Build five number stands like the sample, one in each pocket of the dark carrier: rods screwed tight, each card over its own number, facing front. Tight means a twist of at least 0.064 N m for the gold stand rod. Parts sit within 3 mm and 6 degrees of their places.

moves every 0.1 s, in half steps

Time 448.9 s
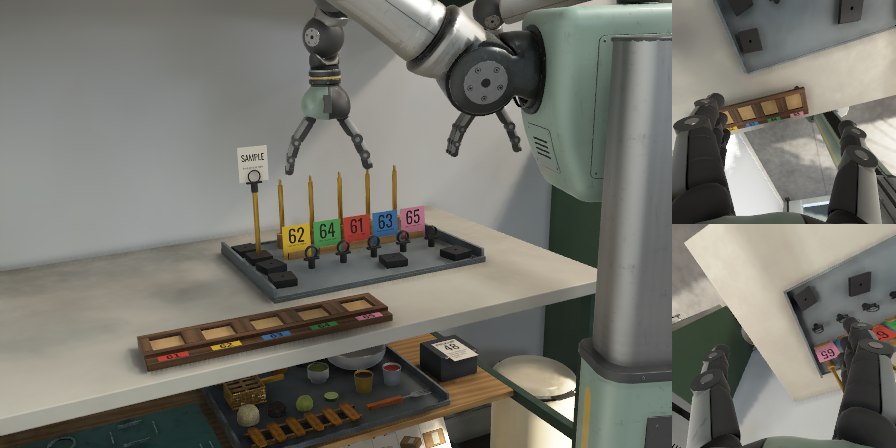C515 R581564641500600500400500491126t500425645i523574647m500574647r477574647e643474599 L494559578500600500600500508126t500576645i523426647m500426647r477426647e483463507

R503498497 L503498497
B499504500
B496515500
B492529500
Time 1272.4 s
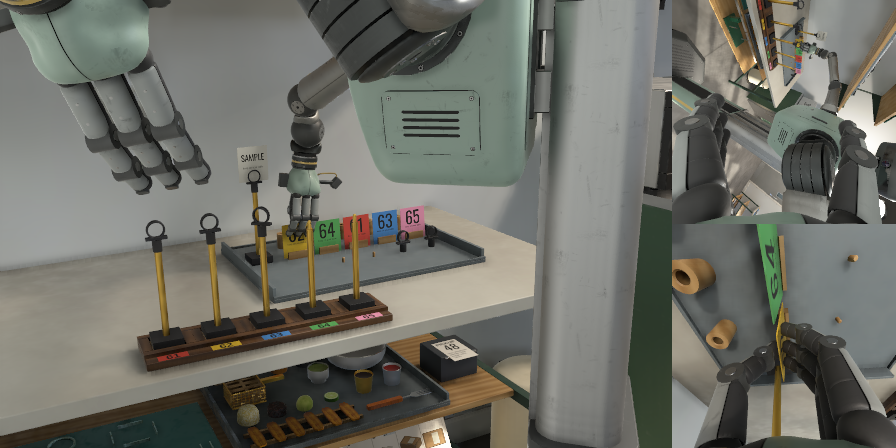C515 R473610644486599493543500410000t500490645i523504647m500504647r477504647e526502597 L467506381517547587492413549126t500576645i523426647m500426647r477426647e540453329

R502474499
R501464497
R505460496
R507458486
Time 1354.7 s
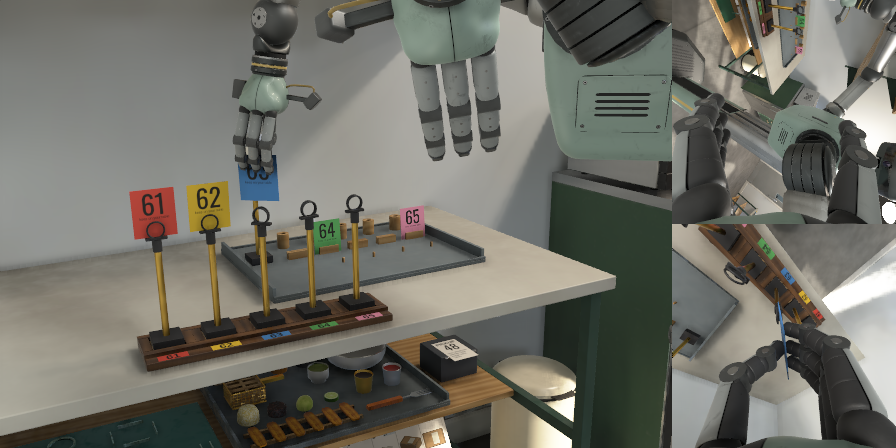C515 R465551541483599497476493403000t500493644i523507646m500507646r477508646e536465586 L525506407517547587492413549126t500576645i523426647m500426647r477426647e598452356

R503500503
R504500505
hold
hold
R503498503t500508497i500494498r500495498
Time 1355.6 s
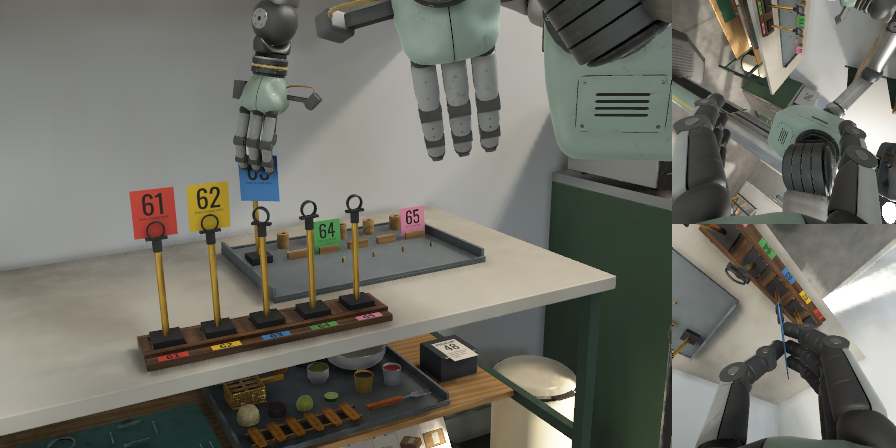C515 R465551541483598497476493403000t500493645i523507646m500507646r477508646e536465586 L525506407517547587492413549126t500576645i523426647m500426647r477426647e598452356

R503506503496502502500
R503506503
R503504503499500503500
R504502500499500503500
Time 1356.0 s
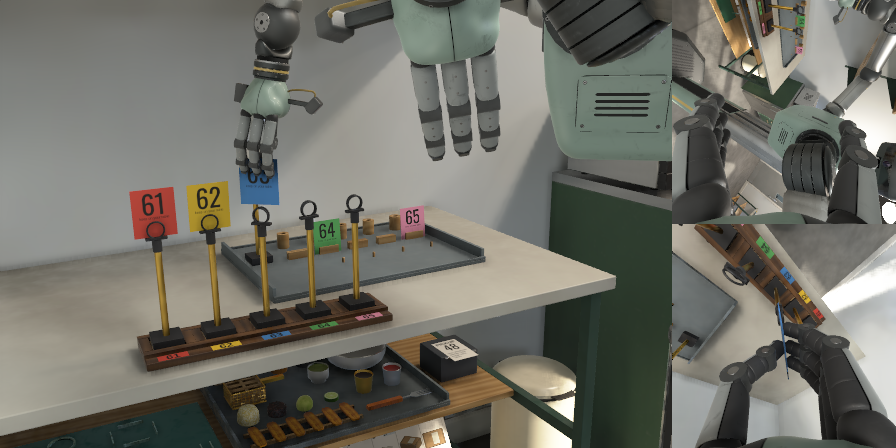C515 R465553542482598496475491404000t500493645i523507646m500507646r477508646e536466588 L525506407517547587492413549126t500576645i523426647m500426647r477426647e598452356

R504500500
R503500501
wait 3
R504500500
R504504500
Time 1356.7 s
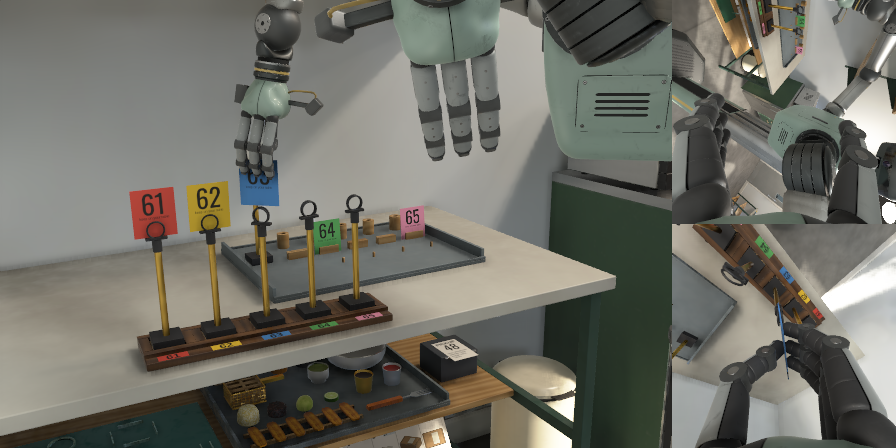C515 R465553542481598495475491404000t500493645i523507646m500507646r477508646e537467588 L525506407517547587492413549126t500576645i523426647m500426647r477426647e598452356

R505506502
R503506503e499498498
R503508501
R503510501
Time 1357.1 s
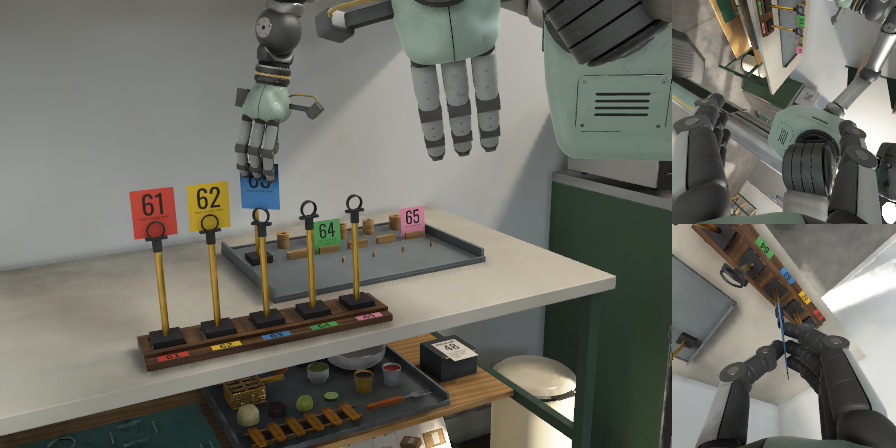C515 R466555542481598495475491404000t500493645i523507646m500507646r477508646e536467588 L525506407517547587492413549126t500576645i523426647m500426647r477426647e598452356

R503512501
R503512501
R503512501
R503512501
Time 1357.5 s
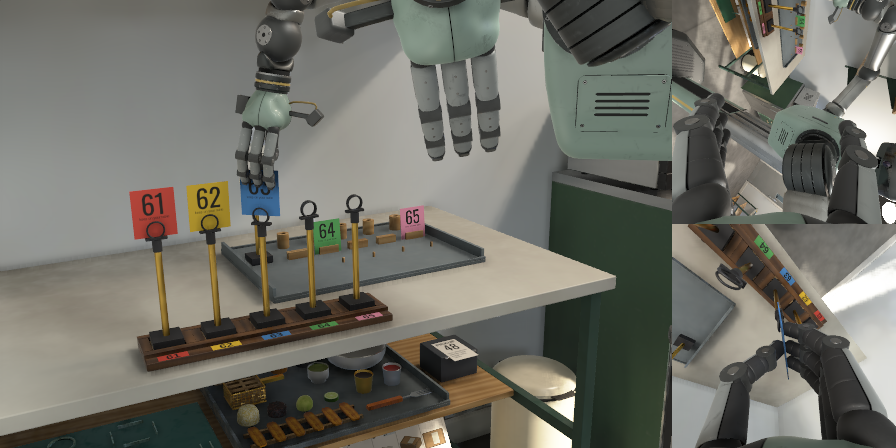C515 R465558542481598495475491404000t500493645i523507646m500507646r477508646e536468588 L525506407517547587492413549126t500576645i523426647m500426647r477426647e598452356

R503512501
R505510502
R505506502
R503502503m500495498
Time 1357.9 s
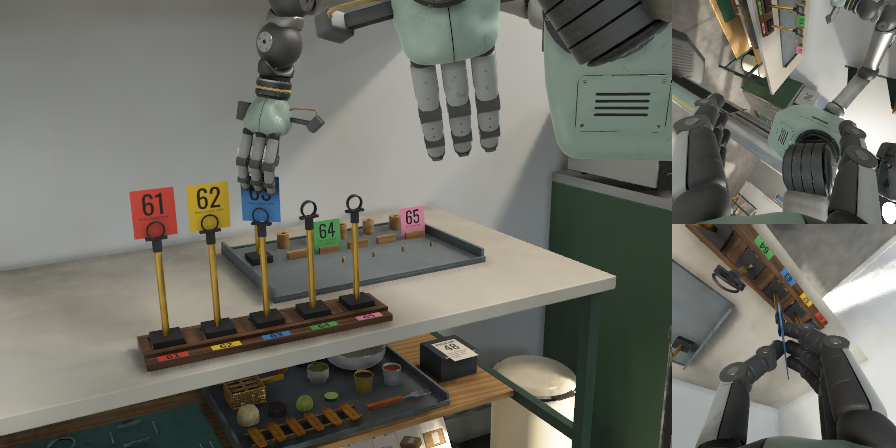C515 R466560542481598495475491404000t500493645i523507646m500507646r477508646e536470589 L525506407517547587492413549126t500576645i523426647m500426647r477426647e598452356

R503502503
hold
hold
R503498501
R503498501500496500500
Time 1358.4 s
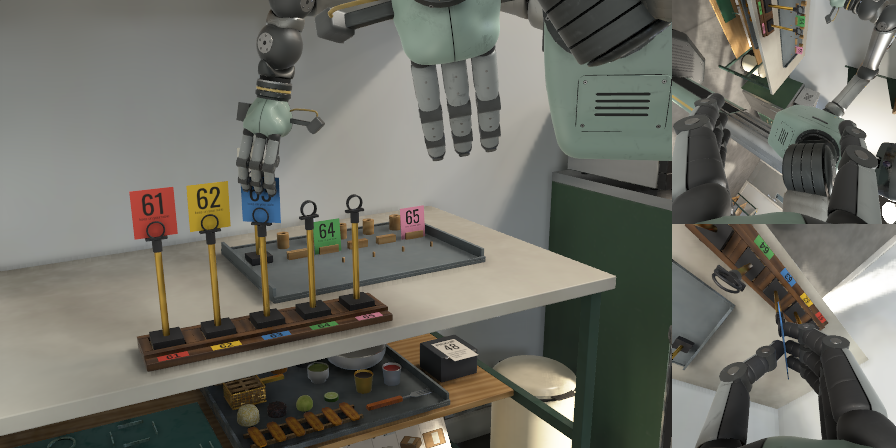C515 R466560542481598495475491404000t500493645i523507646m500507646r477508646e536470589 L525506407517547587492413549126t500576645i523426647m500426647r477426647e598452356

R503498501500490500500
R503498501498488501500
R503498503498484501500
R503498503500480500500
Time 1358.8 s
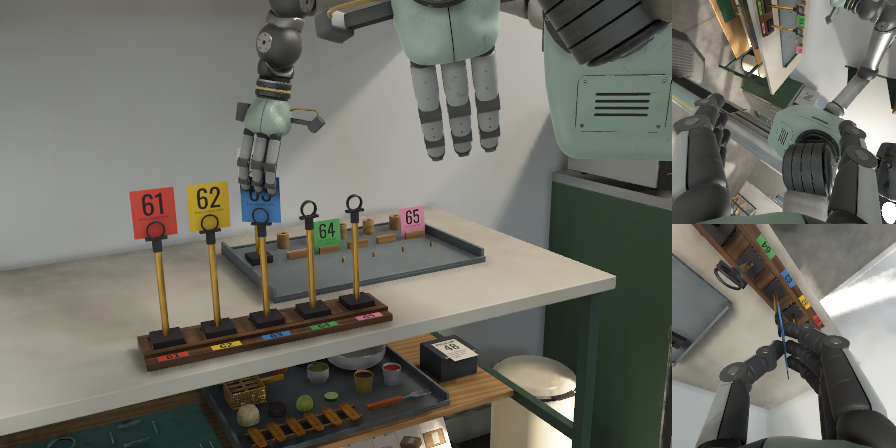C515 R466560542482598493484490402000t500493645i523507646m500507646r477508646e536470589 L525506407517547587492413549126t500576645i523426647m500426647r477426647e598452356

R503496503500478500500
R503498501500478500500
R501498502500476500500
R501498502500474500500
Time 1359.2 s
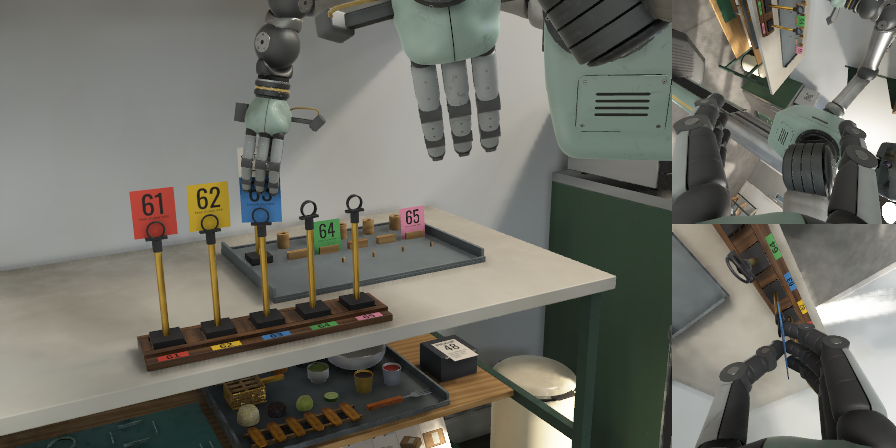C515 R466560542484598490501490400000t500493645i523507646m500507646r477508646e536470589 L525506407517547587492413549126t500576645i523426647m500426647r477426647e598452356

R501498502500474500500
R502498504500474500500e500490496
R503498503500474500500
R503496503498476501500
